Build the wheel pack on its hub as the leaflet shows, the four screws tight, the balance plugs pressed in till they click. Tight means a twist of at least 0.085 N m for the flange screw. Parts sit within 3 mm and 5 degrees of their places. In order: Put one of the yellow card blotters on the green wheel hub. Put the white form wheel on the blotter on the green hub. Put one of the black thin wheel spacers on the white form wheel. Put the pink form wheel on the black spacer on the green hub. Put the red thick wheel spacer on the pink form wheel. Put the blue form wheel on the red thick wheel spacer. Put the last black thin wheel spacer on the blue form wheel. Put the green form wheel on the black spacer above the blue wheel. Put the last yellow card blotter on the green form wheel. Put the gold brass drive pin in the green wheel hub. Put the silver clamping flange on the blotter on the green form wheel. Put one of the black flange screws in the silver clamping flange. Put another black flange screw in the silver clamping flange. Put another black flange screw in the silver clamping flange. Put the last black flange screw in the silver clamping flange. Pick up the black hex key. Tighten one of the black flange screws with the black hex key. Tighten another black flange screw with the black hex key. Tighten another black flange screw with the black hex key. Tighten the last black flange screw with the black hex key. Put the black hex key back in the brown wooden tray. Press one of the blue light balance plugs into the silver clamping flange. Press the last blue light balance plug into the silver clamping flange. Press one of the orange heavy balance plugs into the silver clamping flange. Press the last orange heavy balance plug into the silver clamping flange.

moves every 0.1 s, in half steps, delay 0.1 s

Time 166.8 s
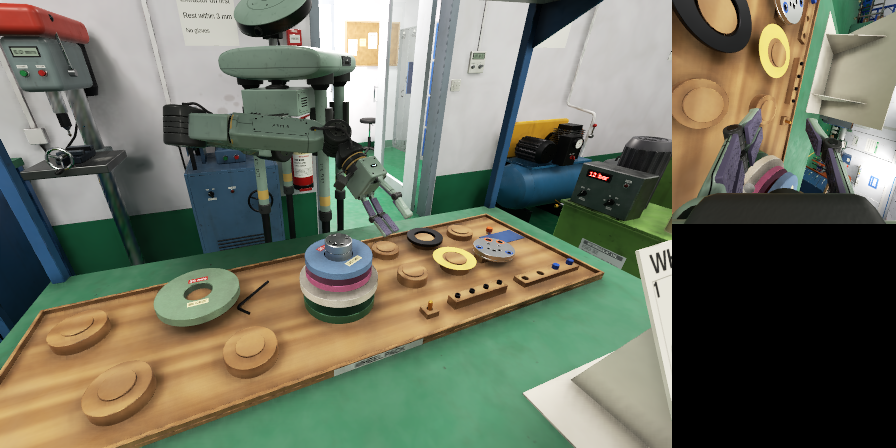C527 R532575398551563442543423454061e410530435

R582542567550470558536
R563542564547470560500
R547538557542470558500
R531530545533474551500
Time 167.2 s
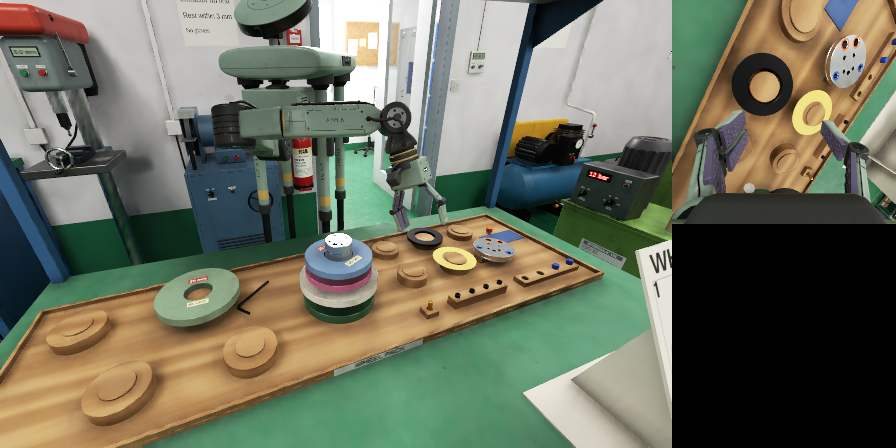C527 R549583412526594480577467446097e443530429

R515520527522484534500e593510512
R505510512511492519500e549502511
R500504503
hold
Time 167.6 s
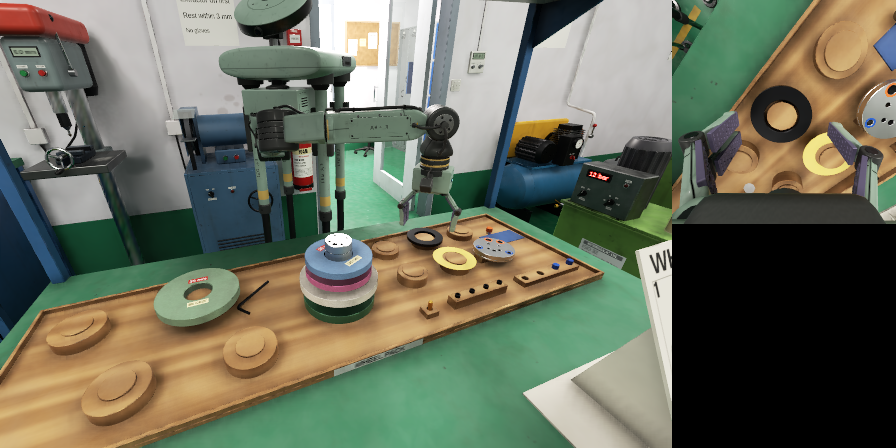C527 R554588418501600500589499455106e464532431

hold
hold
R501510502
R500520503
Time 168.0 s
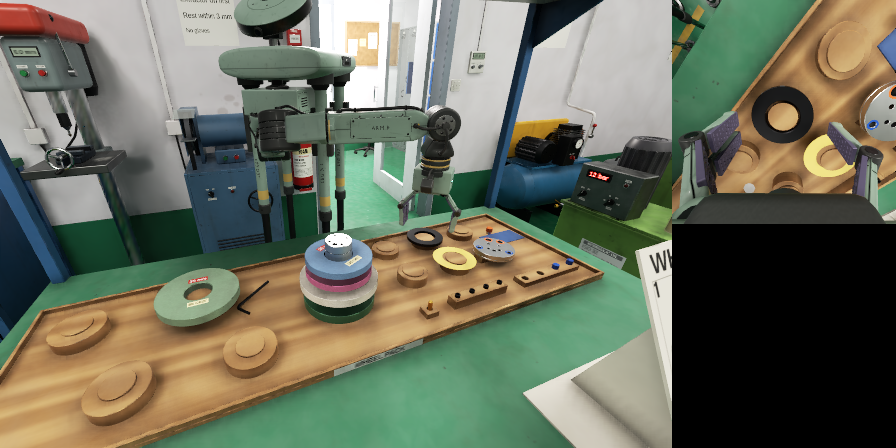C527 R554588418500600500589500455106e464532431

R498528501
R498530501
R498524501
R500516500498500501473
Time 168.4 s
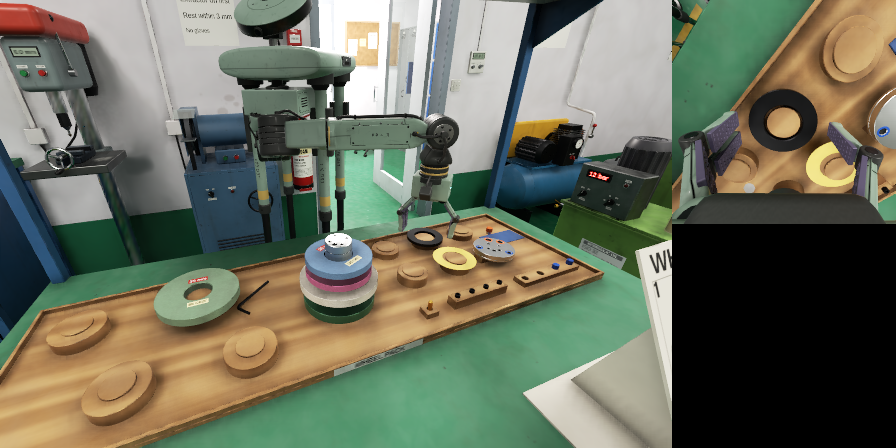C527 R553593419500600500589500455106e464535430

hold
R501502502
hold
hold
